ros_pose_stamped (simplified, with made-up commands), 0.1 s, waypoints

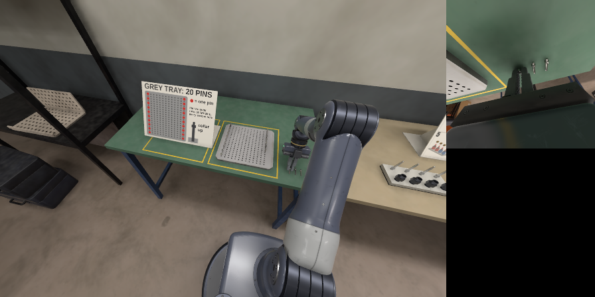R 505 -46 17, -43 -1 -90, 1 -100 0, 8. Base. Camera 16 172 665, 62 16 -77, 25 -97 0
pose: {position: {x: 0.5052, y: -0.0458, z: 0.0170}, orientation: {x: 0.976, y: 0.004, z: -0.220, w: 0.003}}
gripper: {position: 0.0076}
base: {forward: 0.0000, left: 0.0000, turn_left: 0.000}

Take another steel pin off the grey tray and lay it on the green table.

pose: {position: {x: 0.5077, y: -0.0445, z: 0.0152}, orientation: {x: 0.976, y: 0.004, z: -0.217, w: 0.003}}
gripper: {position: 0.0164}
base: {forward: 0.0004, left: 0.0000, turn_left: 0.000}
